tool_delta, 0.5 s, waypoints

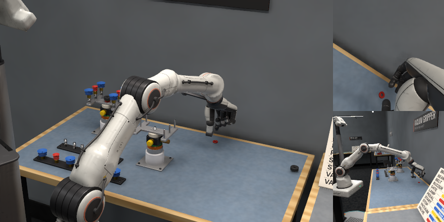R 212 868 1735, 0 100 -1, 47 1 88, 21, tips 24 36 154, 24 94 157, 9 62 105, -14 57 94, -30 56 84. Camera 917, 1 41 91, 100 -1 0

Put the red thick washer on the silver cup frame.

R494515532499500495497t500502500i500499499m500500500r500500500l500500500
